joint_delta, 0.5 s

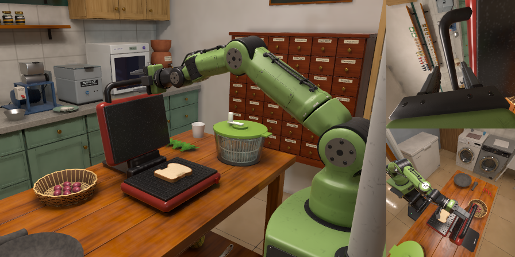R joints 5 53 -7 62 -11 -16 -89, 761 -63 371, 98 0 -18, -18 0 -98, 50. Torso joints 329. Camera -120 688 559, 60 -74 -30, -77 -64 0

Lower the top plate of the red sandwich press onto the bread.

R507604506289511603524500
